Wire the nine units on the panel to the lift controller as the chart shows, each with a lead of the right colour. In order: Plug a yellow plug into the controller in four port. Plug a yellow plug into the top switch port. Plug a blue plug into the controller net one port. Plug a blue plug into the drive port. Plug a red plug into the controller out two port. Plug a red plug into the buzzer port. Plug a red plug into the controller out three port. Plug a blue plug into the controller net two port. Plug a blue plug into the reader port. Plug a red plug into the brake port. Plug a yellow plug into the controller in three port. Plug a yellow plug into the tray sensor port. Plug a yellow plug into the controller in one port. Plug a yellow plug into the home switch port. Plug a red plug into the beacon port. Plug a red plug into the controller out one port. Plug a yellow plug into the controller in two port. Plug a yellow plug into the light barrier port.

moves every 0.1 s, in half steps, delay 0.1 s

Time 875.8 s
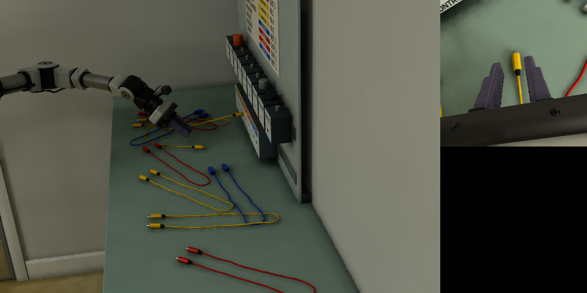C526 R462705700575564482476500403028e338666754

Re502500499
hold
hold
R512508498500502500500
R525518495500506500500
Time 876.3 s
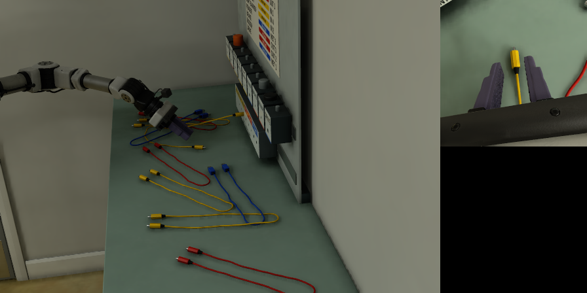C526 R462706700575564481476500403028e339666754

R531530494
R529532495500504500500
R520532495
R512528498500502500500
R506522499
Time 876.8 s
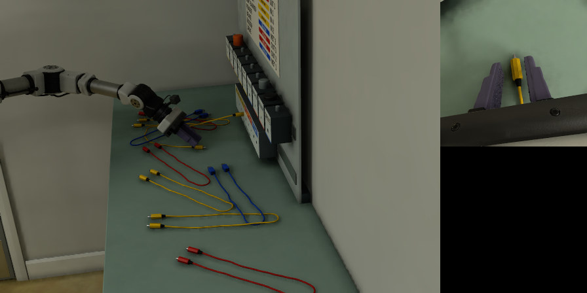C526 R469714699574564479472500404028e344669750

R502514499500500500472
R500508500500500500500
hold
R500504500
hold
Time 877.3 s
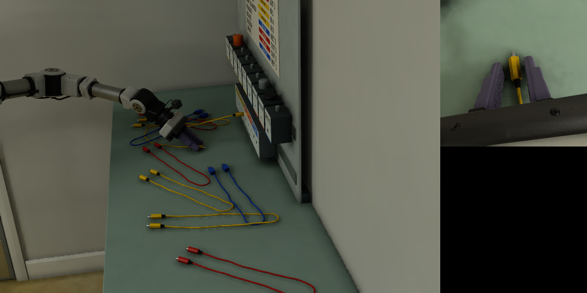C526 R469715699574564478472500404015e344670749

hold
R501502497
R501496497
R501486497
R500462500
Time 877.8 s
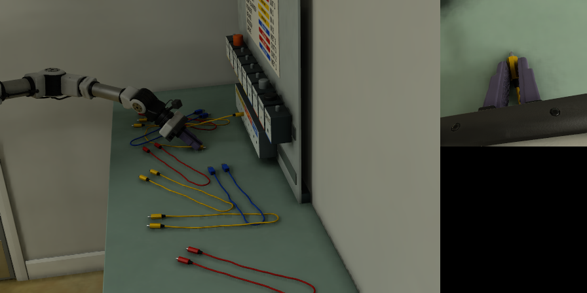C526 R469714698574564478472500404013e344670749

R498442501
R501434502
R502440499
R502462499
hold
